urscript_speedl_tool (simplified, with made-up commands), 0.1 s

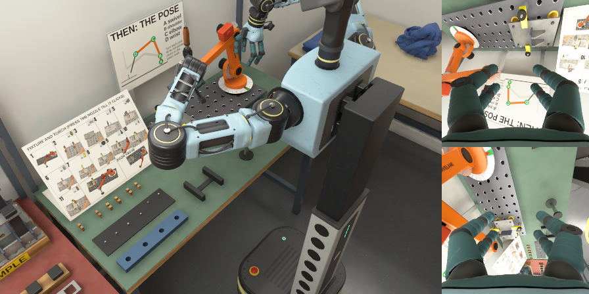R 92 783 1280, -20 98 3, 55 14 -83, 65, tips 19 -41 131, 19 41 131, -19 41 131, -19 -40 131. L -130 802 1101, -20 76 62, -82 22 -53, 54, tips 18 35 131, 19 -35 131, -19 -35 131, -19 36 131. Base. Camera 1987, 0 70 71, 100 1 0

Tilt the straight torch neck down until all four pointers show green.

right: speedl(in_tool([0.252, -0.093, 0.031, 0.31, -0.51, 0.81]), a=5)
right: rq_move(105)
right: set_thumb([0.000, 0.000, 0.000])
right: set_index([0.000, 0.000, 0.000])
right: set_middle([0.000, 0.000, 0.000])
right: set_ring([0.000, 0.000, 0.000])
left: speedl(in_tool([-0.097, -0.142, 0.068, -0.41, -1.05, 0.12]), a=5)
left: rq_move(132)
left: set_thumb([0.000, 0.000, 0.000])
left: set_index([0.000, 0.000, 0.000])
left: set_middle([0.000, 0.000, 0.000])
left: set_ring([0.000, 0.000, 0.000])
set_base([0.000, 0.000, 0.00])
